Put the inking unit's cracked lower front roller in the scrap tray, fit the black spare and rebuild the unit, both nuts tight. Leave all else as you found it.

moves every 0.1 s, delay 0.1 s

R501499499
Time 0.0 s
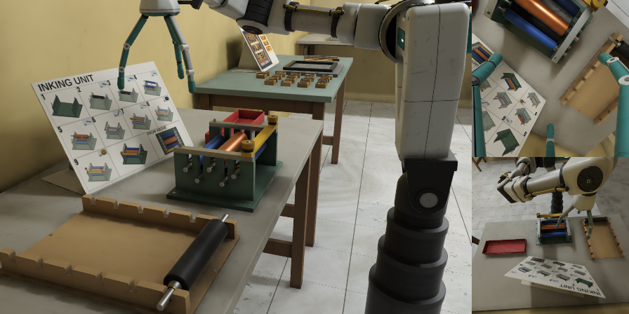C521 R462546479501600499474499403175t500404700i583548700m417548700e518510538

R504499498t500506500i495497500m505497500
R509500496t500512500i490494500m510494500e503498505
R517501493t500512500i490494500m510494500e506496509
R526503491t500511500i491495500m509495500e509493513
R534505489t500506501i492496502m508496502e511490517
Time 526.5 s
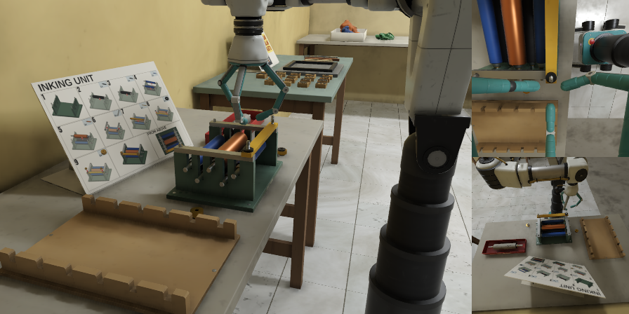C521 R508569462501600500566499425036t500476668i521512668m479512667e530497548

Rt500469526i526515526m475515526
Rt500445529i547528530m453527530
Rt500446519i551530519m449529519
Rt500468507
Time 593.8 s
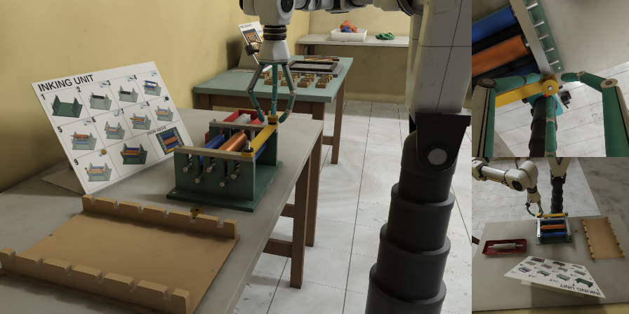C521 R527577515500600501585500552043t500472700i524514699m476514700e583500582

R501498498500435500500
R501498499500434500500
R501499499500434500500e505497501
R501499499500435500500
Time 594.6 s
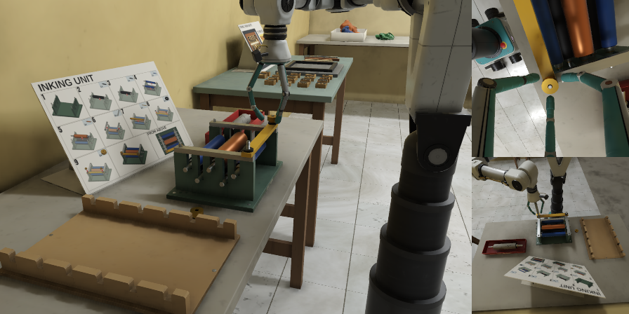C521 R527577514499600500443500582043t500472700i524514699m476514700e583499582

R500499499500435500500
R500499499500435500500
R501499499500435500500
R501499499500435500500
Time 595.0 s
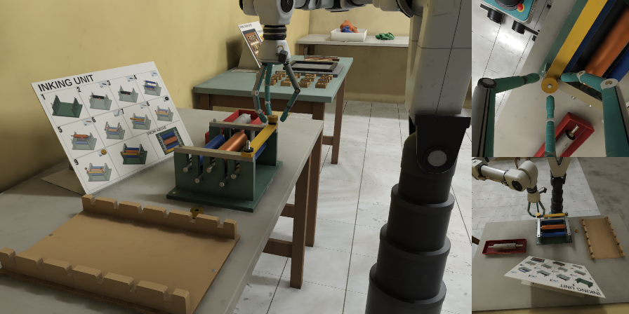C521 R526577515500600499401500514043t500472700i524514699m476514700e583499583

R501499499500438500500e504497501
R500499499500457500500
hold
hold
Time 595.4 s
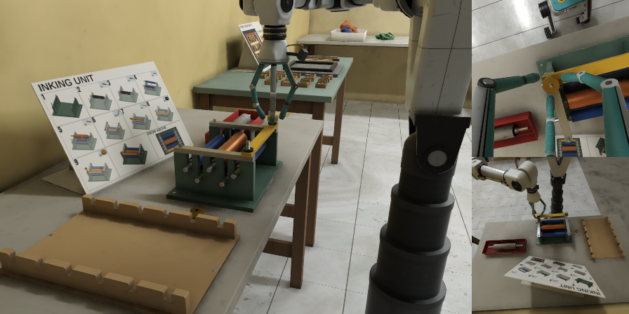C521 R526577515500600499413499450043t500472700i524514699m476514700e583498583

R501499498501499500500
hold
hold
hold
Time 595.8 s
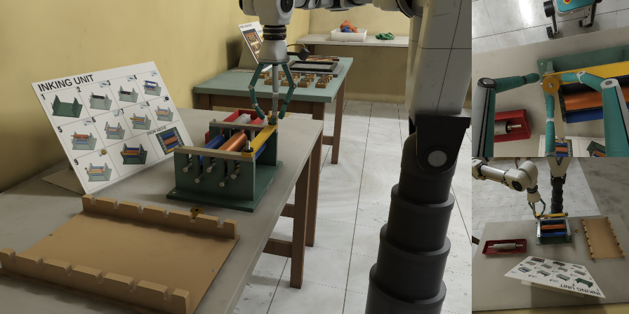C521 R526577515500600500415500448043t500472700i524514699m476514700e582498582

hold
Rt500505500i496498500m505497500
hold
Rt500505500i496498500m505497500
Rt500505500i496498500m505497500
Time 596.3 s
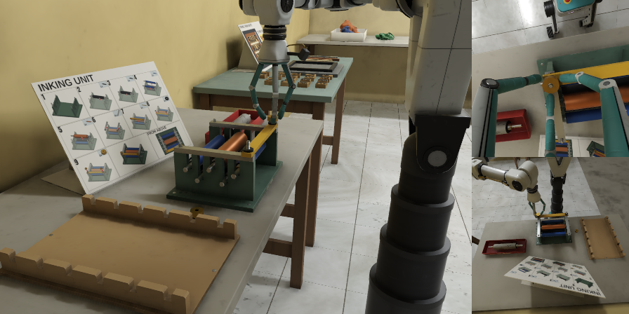C521 R526577515500600500415500448032t500477700i520512699m481511700e582498582

Rt500505500i496498500m505497500
Rt500505500i496497500m505497500
Rt500501500i496497500m505497500
Rt500508498i491495497m509495497
Rt500524491i471484487m529484486
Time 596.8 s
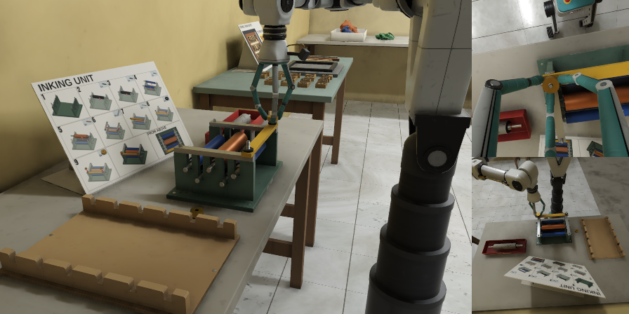C521 R526577515500600500415500448024t500481700i517510700m486508700e582498582

Rt500539482i454474473m545474472
R501498499500512500500t500543479i449470468m550471467
R500498498500534501500t500541480
R500498497500554501500t500540481i449469468m550473468
R500498497500564500500
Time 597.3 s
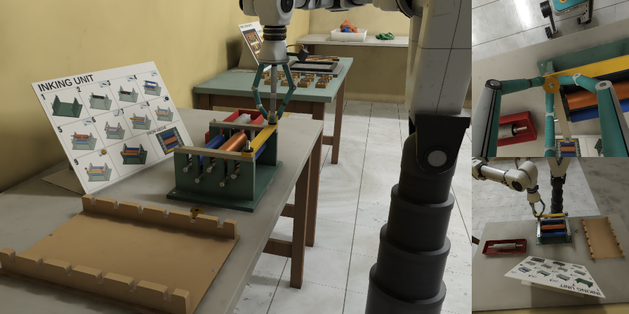C521 R527577515500600500405500470021t500484698i516510699m487506699e582499583

R499497497500566500500i450469468m550474468e503500501
R499497497500566500500e504499501
R499497497500567501500e505499501
R498498498500567501500m551475468e505500501
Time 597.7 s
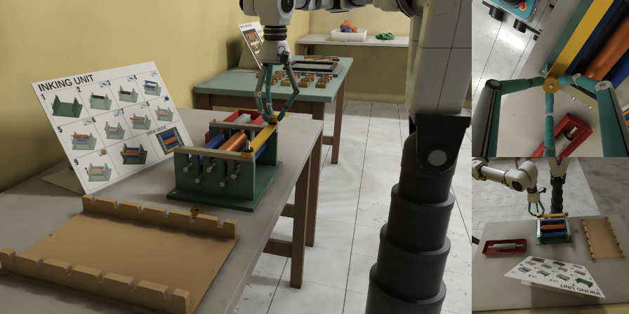C521 R527577515500600500413500549021t500484698i515510699m486506699e582499582

R498498498500562501500
R498498499500554500500
R498498500500547500500i451468468m552476468
R497498500500544500500
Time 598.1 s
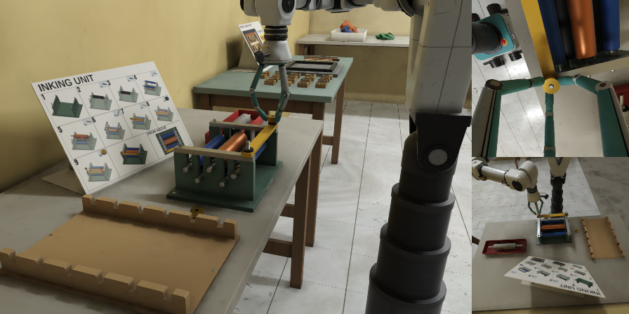C521 R527577514500600500475500597021t500484698i515511699m486506699e582499582

R498498500501543501500
R498498500501542501500i452467468m553477468
R498497500501542501500e504498501
R498497501500542501500e506497501
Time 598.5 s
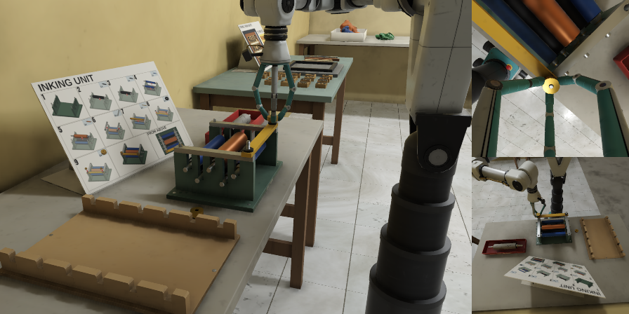C521 R527577514500600500521500598021t500484698i516510699m487507699e582500582

R498497501500535501500
hold
R498497501501508500500
hold
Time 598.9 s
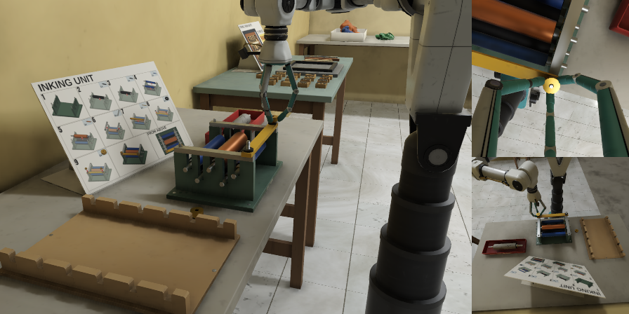C521 R527577514500600500555500584021t500484698i516510699m487507699e583500582

hold
R498497502500501501500
hold
hold
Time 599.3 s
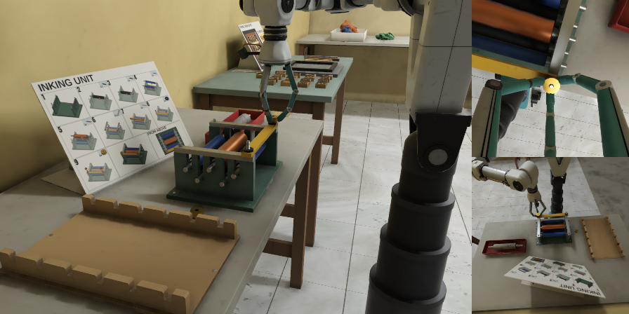C521 R527577514500600500555500583021t500484698i516510699m487507699e583500582

R498497502501511501500
R498497501501523501500t500539482i450468468m553477468
R498497501501531501500
R498497501500534500500
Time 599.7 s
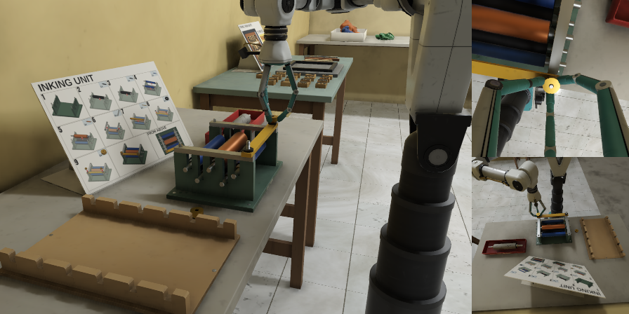C521 R527577514500600501569500573021t500484698i516510699m487508699e583500582

R499497502500534500500
R499497502501532500500
R499497502501522501500
hold
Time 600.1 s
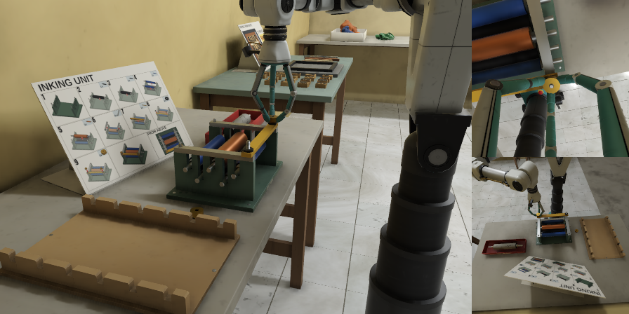C521 R527577514501600500592499540021t500484698i517509699m488509699e582501582

hold
hold
R499497503501510500500i448471468m550474468
R499498503501518500500e504496502
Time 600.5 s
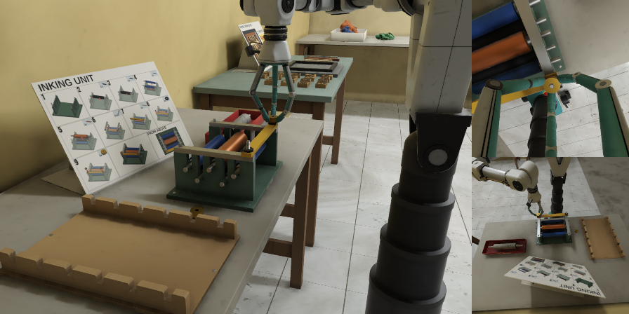C521 R527577513500600500594500535021t500484698i518509699m488509699e583501582

R499498503501524500500
R500498503501524500500
R500498503501517501500
Rt500538482i447472467
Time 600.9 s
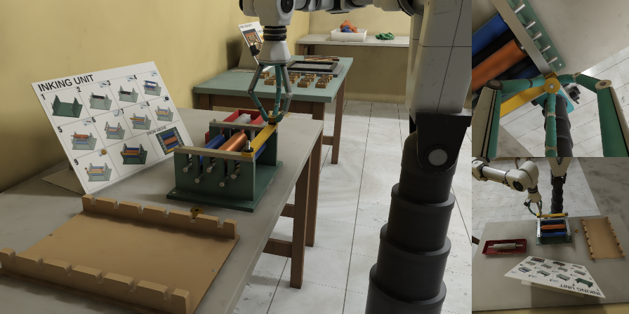C521 R527577513501600500600499509021t500484698i518509699m488509699e582500582

hold
R500498504500501500500
hold
hold
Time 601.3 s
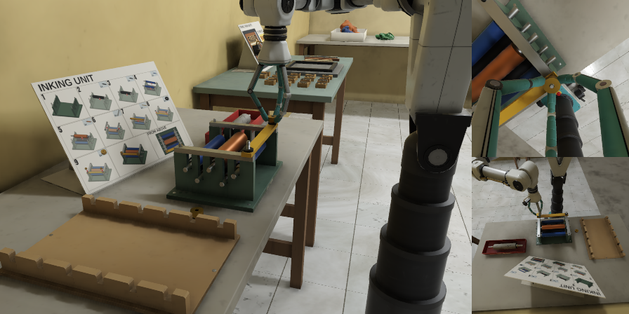C521 R527577513500600500600500505021t500484698i517509699m488509699e583500582

R501498503501515500500
R501498503501530500500t501537483i447472467m550473467
R501497503501540500500
R501497503501542500500
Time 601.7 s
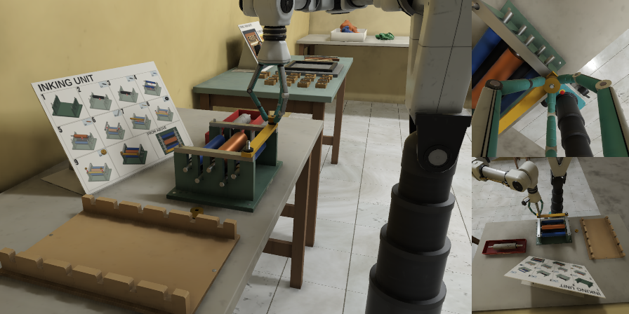C521 R526577513501600500599499483021t500484698i518509699m488509699e583501582

R501497503501543500500t501537483i445474467m549472468
R502497503501540500500e503497501
R503497503501528500500t501537483i442478466m545468469
R504497503501515500500t501536484m543466470
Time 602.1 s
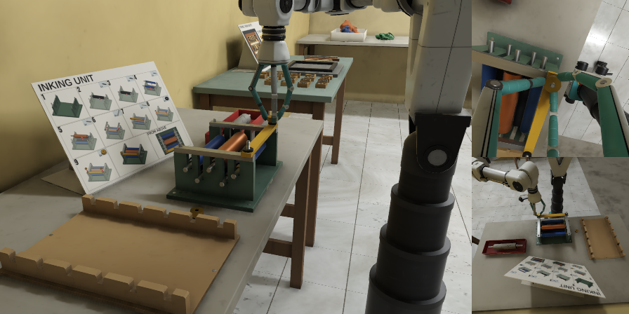C521 R526577513500600500579499438022t500485698i522506699m493513698e583501582

Rt501536484i439482466m541465470
hold
Rt501536484i438483466m540464470
Rt501536484i437484466
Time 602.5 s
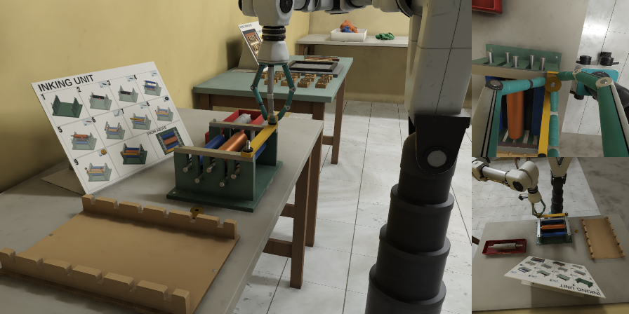C521 R526577513500600500574500433022t500485698i522506699m493512698e583501582

R504496503t501536484m540463470
R504494503t502536484i437484466
Rt502536483i437484465m541463469
Rt502536484i437484465m541463469
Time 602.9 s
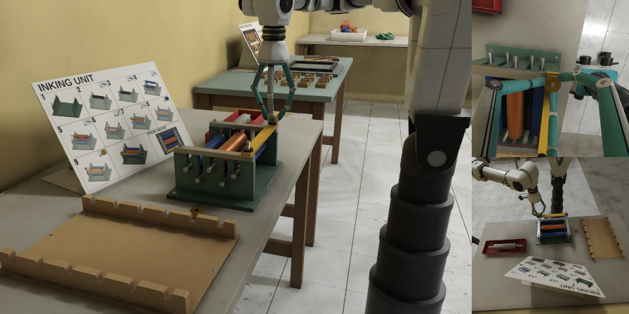C521 R526577514501600500574499433021t500485698i520508699m491511699e583500583

Rt502536484m542463468
Rt502536484
R503495502t502536484i438483465m543463468
Rt502528489i452480475m536474478
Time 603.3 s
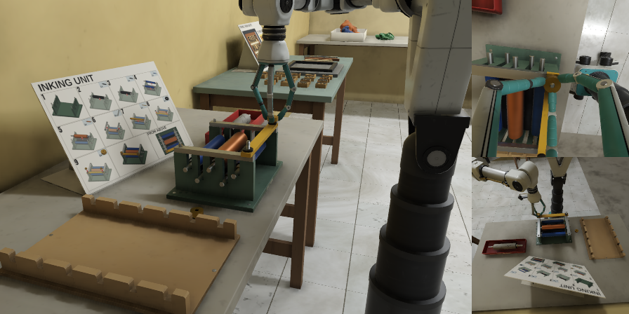C521 R526577514501600500574499433021t500485698i519509699m489510699e583500583

Rt501510497i482495495m512489495
Rt500499500i501500500m500500501
Rt500499500i501501500m499500500
Rt500499499i502501499m499500499
